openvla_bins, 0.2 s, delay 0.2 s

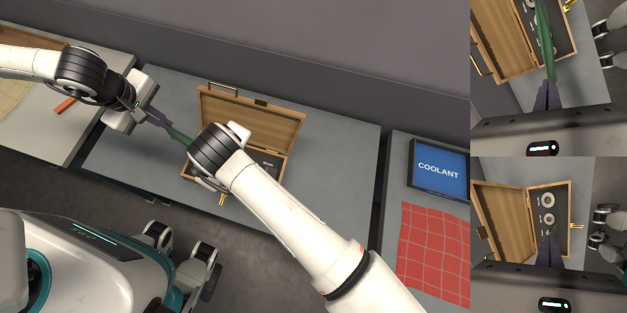R -14 11 558, 5 8 100, -51 86 -4, 3. L -190 -90 602, 22 18 96, -52 86 -4, 3. Base. Camera 725, -1 -36 -93

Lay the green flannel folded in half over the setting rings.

142 123 130 130 125 122 0 140 128 128 129 126 122 0 128 128 128
